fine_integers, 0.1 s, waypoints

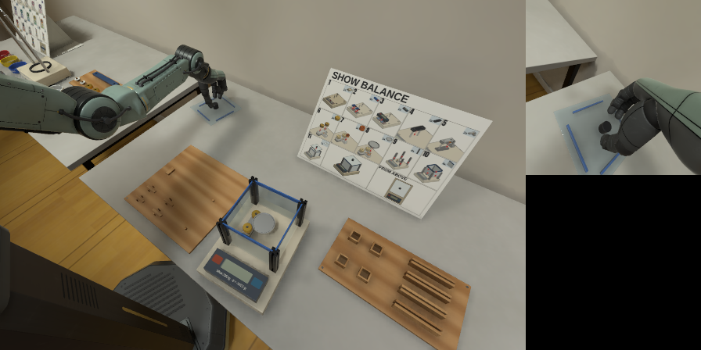R 487 -614 44, 0 0 -100, 65 -76 0, 44, tips 19 24 149, 31 88 150, 8 88 150, -13 48 80. Base. Camera -364 -340 661, 53 -30 -79, -53 -85 -3
48700,-61397,4445,-29437,-10910,46,4432,1929,2430,14859,3091,8752,15007,847,8790,14995,-1343,4845,7950,0,0,0

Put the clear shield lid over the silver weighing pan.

48703,-61314,3824,-29426,-10897,-36,4408,1933,2398,14859,3088,8757,15005,844,8796,14991,-1341,4836,7916,8,0,0
